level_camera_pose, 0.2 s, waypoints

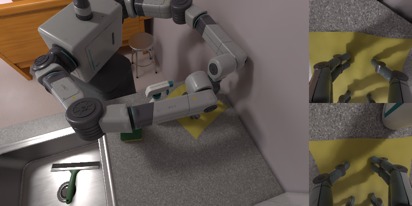R 151 675 308, 0 100 1, -66 0 75, 48, tips 0 -33 146, 12 32 146, -12 32 146. L 245 675 392, -1 100 1, 66 1 -75, 48, tips 0 33 145, 12 -32 147, -12 -32 147. Camera 1602, -1 88 47, 100 1 0
R538669327500600501434500575048t500500500i500500500m500500500 L561669348499600501566501425048t500500500i500500500m500500500

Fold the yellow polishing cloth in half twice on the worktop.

R538670327500600501434499575038t500505500i500495500m500495500 L562670347499600502566502425038t500495500i500505500m500505500
